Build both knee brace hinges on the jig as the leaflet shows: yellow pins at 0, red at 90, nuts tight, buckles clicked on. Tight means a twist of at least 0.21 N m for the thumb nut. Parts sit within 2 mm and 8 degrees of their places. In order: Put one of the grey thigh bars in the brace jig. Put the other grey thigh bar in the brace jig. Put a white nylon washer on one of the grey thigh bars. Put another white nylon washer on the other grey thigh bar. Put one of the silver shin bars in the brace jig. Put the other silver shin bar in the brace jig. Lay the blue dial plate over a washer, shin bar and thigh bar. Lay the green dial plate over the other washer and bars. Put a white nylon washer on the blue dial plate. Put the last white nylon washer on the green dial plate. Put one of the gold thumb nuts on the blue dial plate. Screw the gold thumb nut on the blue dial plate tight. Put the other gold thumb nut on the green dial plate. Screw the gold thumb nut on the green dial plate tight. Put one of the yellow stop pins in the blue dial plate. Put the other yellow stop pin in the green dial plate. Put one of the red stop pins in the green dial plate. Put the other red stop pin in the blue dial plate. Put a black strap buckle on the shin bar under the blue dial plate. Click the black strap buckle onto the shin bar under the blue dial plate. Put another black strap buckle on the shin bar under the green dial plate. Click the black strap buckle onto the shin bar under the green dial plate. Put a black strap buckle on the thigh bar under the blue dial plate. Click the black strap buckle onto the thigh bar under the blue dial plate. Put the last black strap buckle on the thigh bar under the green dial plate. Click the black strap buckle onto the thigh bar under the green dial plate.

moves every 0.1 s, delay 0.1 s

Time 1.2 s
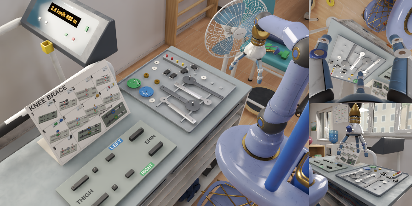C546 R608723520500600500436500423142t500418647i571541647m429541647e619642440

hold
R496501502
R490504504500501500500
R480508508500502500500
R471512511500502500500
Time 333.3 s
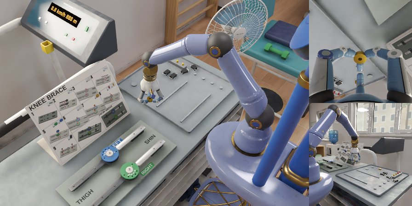C546 R494764507499600500406499535025t500479632i518509633m483509632e558660475

R480499462
R480500462
R479500462
R478500462
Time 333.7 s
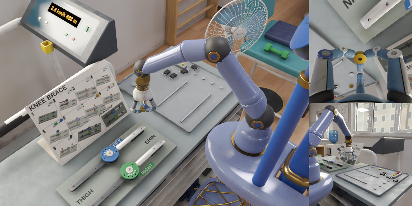C546 R486764491499600500406499534025t500479632i518509633m483509632e554661469

R478500462
R478500463500499500500
R477499462
R478500462
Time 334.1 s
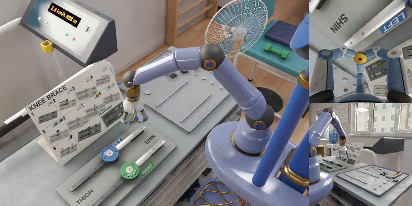C546 R476764474499600500406499534025t500479632i518509633m483509632e548664462

R478500463
R478500464
R478501465
R478501467
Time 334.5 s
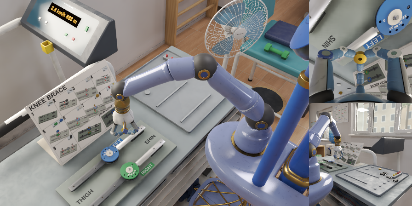C546 R467764458500600500406500534025t500479632i518509633m483509632e541670455

R481501471
R484502475
R488503480
R491503485
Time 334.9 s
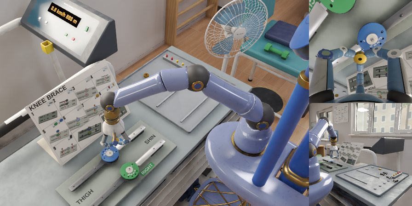C546 R458765445500600500406500534025t500479632i518509633m483509632e535677449

R493504489
R494504491
R495504493
R497503494
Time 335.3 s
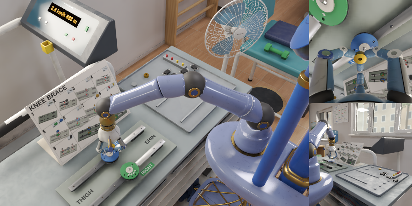C546 R455767439500600500406500534025t500479632i518509633m483509632e533682446

R498502495
R498501496
hold
hold
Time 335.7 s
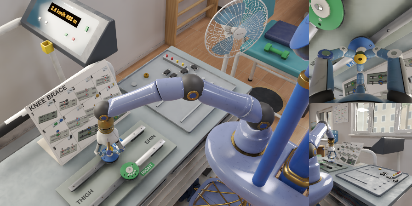C546 R454768437499600500406499534025t500479632i518509633m483509632e531684445

hold
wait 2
Ri495497496m504497498
R498500500
R498501500
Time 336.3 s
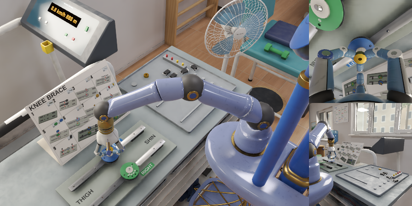C546 R453768437499600500406499534024t500479632i517509632m482509632e531684445

R499502500
hold
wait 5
R500500499
R499500499
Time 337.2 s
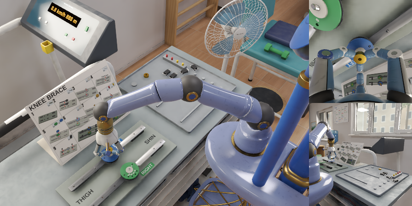C546 R453769436499600500406499534024t500478632i517509632m482509632e531685445

hold
R500501500
Ri496497498m506498497
R500501500
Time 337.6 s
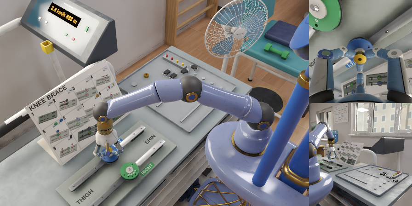C546 R453769436499600500406499534024t500478632i517509632m482509632e531685445

R500501500
R500501500
R500501500
hold
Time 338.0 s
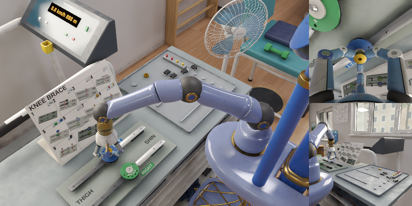C546 R453770436499600500406499534025t500479632i518509632m483509632e530686445

R500501500
hold
R500499500
hold
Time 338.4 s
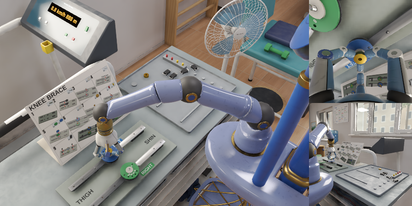C546 R452770436499600500406499534024t500479632i518509632m483509632e530686445

R500500500
hold
Rt500504498m504496497
hold
hold
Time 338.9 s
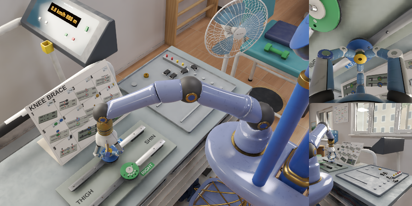C546 R452770436499600500406499534024t500479632i518509632m483509632e530686445

hold
R501500501
hold
hold
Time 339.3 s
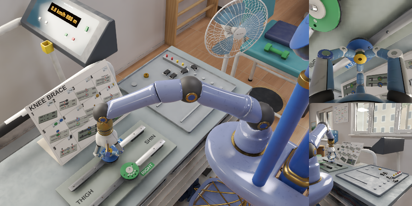C546 R453770436499600500406499534024t500479632i518509632m483509632e530686445

hold
hold
R500500501
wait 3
R500501500
hold
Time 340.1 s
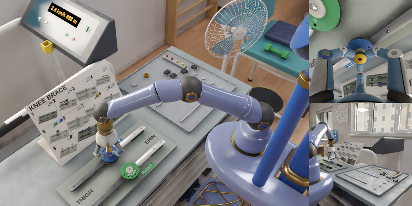C546 R453770436499600500406499534024t500479632i518509632m483509632e531686445

R500500500
hold
Rm504498498
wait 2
R500500500500502500500
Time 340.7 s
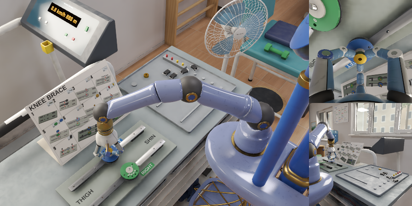C546 R453770436499600500406499534024t500479632i518509632m483509632e530686445

R500500500500507500500
R500501500500514500500
R501501500500521500500
R501500500500527500500
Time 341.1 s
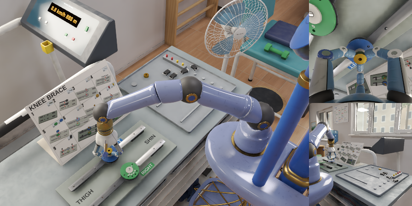C546 R453770436499600500412499547024t500479632i518509632m483509631e531686444

R500500500499533500500
R500500500499537500500
R500501500500539500500i494498497m506497498
R500500500500539500500
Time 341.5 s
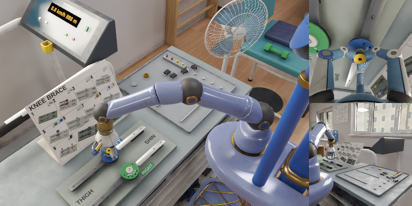C546 R453770436499600500447500585022t500480632i517508632m484509631e531686442

R500500500500539500500
R500500500500539500500
R500501500500539500500m505498497
R500501500500539500500
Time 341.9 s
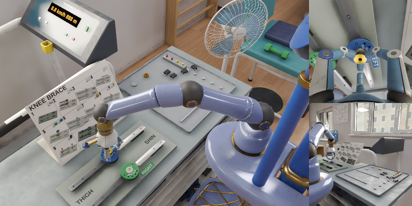C546 R453771435500600500504500600022t500480632i516509632m484509632e531686439

R500501499500539500500
R500500499500539500500m505497497
R500501500500540500500
R500501500500539500500m505496497
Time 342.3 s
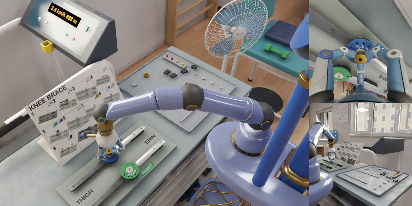C546 R453771435500600500560500580022t500480631i517509632m484510632e531687436

R500501500500535500500
R500502500500532500500
R500501500500526500500
R500501500500519500500
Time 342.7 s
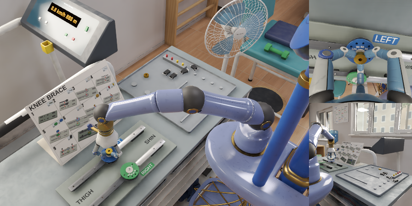C546 R453771434499600500592501540022t500480631i516509631m484509632e531687433

R500501500500512500500
R500501500500507500500
hold
hold
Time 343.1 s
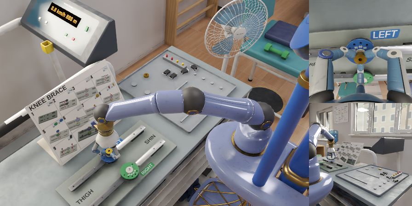C546 R453771434499600500597501524022t500480631i517509631m484509632e531687432

Rt500503499i494498498m505497497
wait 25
R500500500500500500500t500502499i496498498m503498498
Rt500501500i499500500m501500500
Rt500499500i501500500m499500500
Rt500498500i501501500m499501500
Rt500497500i502501500m498501500
Rt500497500m498501500
Ri503502500m497501500
hold
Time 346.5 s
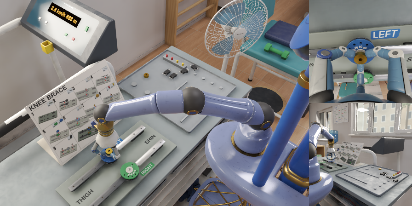C546 R453771434499600500597501524027t500477632i519510632m482511632e532687432

Rt500499500m498501500
Rt500499501
Ri500501501m499501501
hold
hold
Rm499500500
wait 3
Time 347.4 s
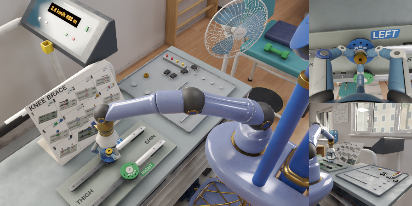C546 R453771434499600500597501524033t500475633i521512633m479512633e532687432

R500500500500495500500
R500500500500483500500
R500499500500474500500
R500499500500470500500
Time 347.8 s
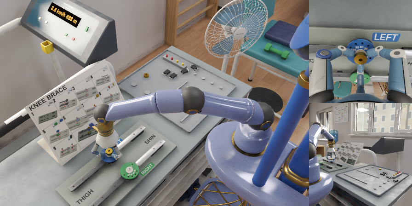C546 R453771434499600500592501540033t500476633i521512633m478512633e531687433

R500500500500469500500
R500500501500469500500
R501500501500470500500
R501500500500470500500
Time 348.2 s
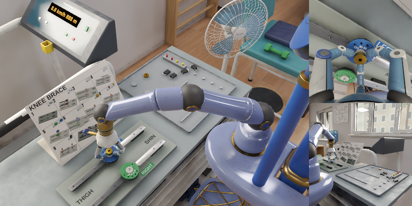C546 R453771435499600500564501577033t500476633i521512633m478512633e531687435

R500499500500470500500
R500499500500469501500
R500500500500470501500
R500500500500470500500
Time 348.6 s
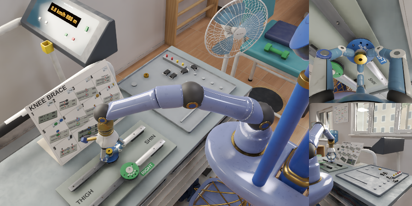C546 R453771435499600500522501598033t500476633i521512633m478512633e531686438

R500500500500469500500
R500500500500470500500
R501499500501470500500
R501500500501470500500
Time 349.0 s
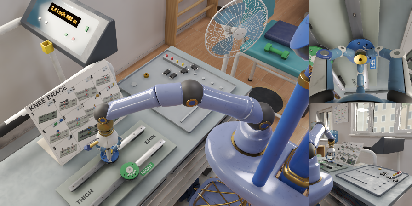C546 R454771436499600500476500597033t500476633i521512633m478512633e531686440

R500499500500470500500
R500500501500470500500
R500500501500469500500
R500500499500470500500
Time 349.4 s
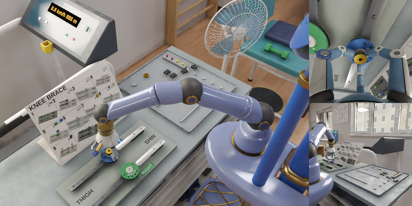C546 R453771436499600500435499576033t500476633i521512633m478512633e531685442

R500500500500470500500
R500500500500470500500
R500499500500470500500
R500499500500470500500
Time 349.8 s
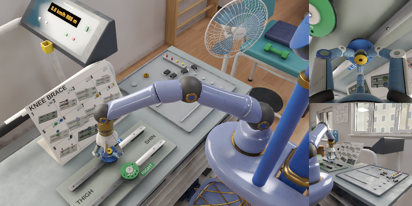C546 R453771436499600500408499539033t500476633i521512633m478512633e530686445

R500500500500469500500
R500500500500469500500
R500499500501470500500
R500499500501475500500
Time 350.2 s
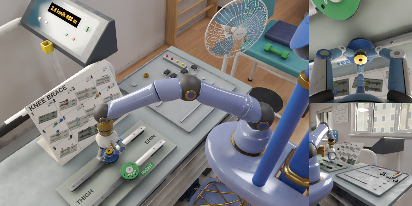C546 R452771437499600499400499493033t500476633i521512633m478512633e530686447

R500500500500487500500
hold
R501500500500500500500
hold
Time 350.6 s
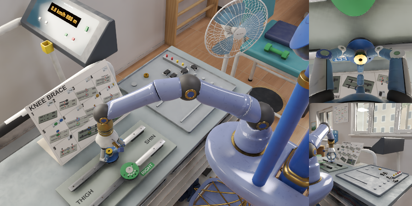C546 R452771437499600500403499476033t500476633i521512633m478512633e530686448

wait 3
Rt500505500i496498500m504498500
Ri495497500
Rm505498500
Rt500499500i499499500m501500500
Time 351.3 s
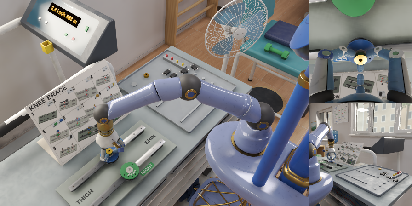C546 R452771437499600500403499476027t500479633i519511633m481511633e530686448

Rt500500499i497498498m503498498
Rt500503498i494497496m506497496
Rt500504497i493496495m507496495
Rm506497496
Rt500503498
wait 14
R500499500500502500500
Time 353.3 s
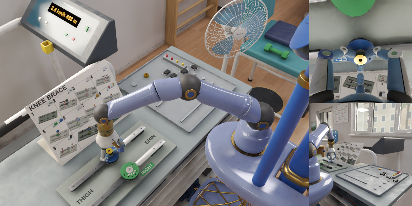C546 R452772436499600500403499476025t500480632i517510632m482510632e530686448

R500499500500508500500
R500499500500513500500
R500499500500515500500
R500499501500516500500
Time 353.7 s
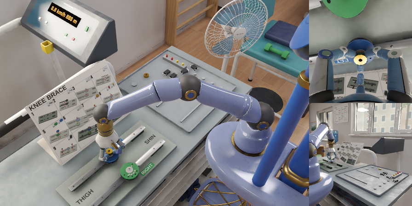C546 R452771437500600500401500490025t500479632i518509632m482510632e530686448

R500499500500515500500
R501499500500515500500
R501499500500515500500
R500499500499515500500
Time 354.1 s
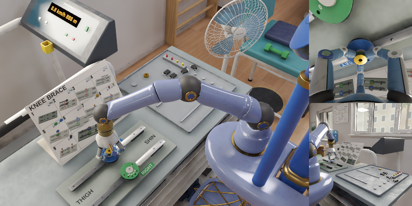C546 R453772437500600500401500513025t500479632i518509632m482510632e530686446

R500499500500516500500
R500499500500515500500
R500499500500515500500
R500499501500515500500
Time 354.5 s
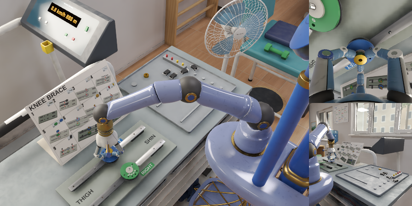C546 R453771436500600500407500535025t500479632i518509632m482510632e530686445

R501499500500515500500
R501499500500515501500
R500499500500515501500
R500499500500515500500
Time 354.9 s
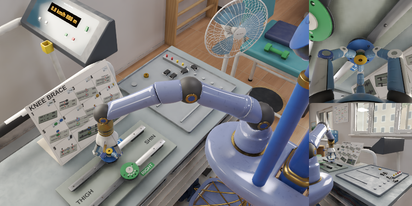C546 R453772436499600500417499556025t500479632i518509632m482510632e530686444

R500499500500515500500
R500499500500513500500i493498496m505496497
R501499500500507500500
hold
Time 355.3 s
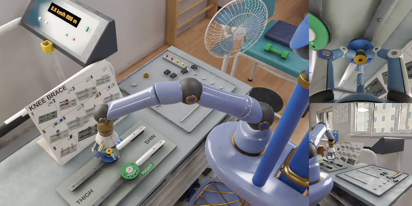C546 R453772436499600500430500572025t500479632i518510632m482510632e531686443

hold
R500499501500506500500
R500499501499520500500
R500499500499532500500
